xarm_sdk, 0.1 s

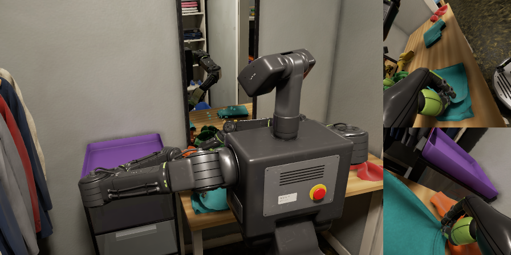R 595 83 855, 5 15 -99, 30 94 16, 0, tips 16 42 123, 20 57 126, 4 56 125, -12 51 121, -28 53 109. L 330 168 882, 0 0 -100, -24 97 0, 0, tips 13 -50 120, 26 -51 125, 4 -57 127, -13 -48 122, -27 -49 109. Base. Camera -602 375 1580, 90 -18 -40, -22 -97 -6
right.set_servo_cartesian([595.3, 83.3, 854.8, 171.1, 0.0, 162.3])
right.set_gripper_position(0)
right.move_thumb(15.7, 42.1, 122.8)
right.move_index(20.4, 56.9, 125.6)
right.move_middle(4.2, 56.1, 124.8)
right.move_ring(-12.4, 51.2, 121.4)
right.move_little(-27.8, 53.2, 109.4)
left.set_servo_cartesian([330.0, 167.7, 882.2, 180.0, 0.2, -165.9])
left.set_gripper_position(0)
left.move_thumb(13.2, -49.7, 120.2)
left.move_index(26.1, -51.0, 124.9)
left.move_middle(3.5, -57.5, 127.1)
left.move_ring(-13.0, -48.1, 122.1)
left.move_little(-27.0, -49.4, 109.5)
base.move(0.0, 0.0, 0.0)

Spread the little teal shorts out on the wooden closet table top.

right.set_servo_cartesian([595.0, 83.3, 855.1, 171.0, 0.2, 162.3])
right.move_thumb(16.9, 55.0, 117.8)
right.move_index(20.3, 47.3, 122.3)
right.move_middle(4.5, 52.7, 123.5)
right.move_ring(-12.4, 51.1, 121.4)
left.set_servo_cartesian([329.3, 167.5, 882.7, 179.9, 0.2, -165.9])
left.move_thumb(19.5, -71.8, 107.7)
left.move_index(19.1, -35.3, 117.3)
left.move_middle(4.4, -43.9, 120.1)
left.move_ring(-12.8, -47.4, 121.8)
left.move_little(-27.1, -49.4, 109.5)
base.move(0.2, 0.0, 0.0)
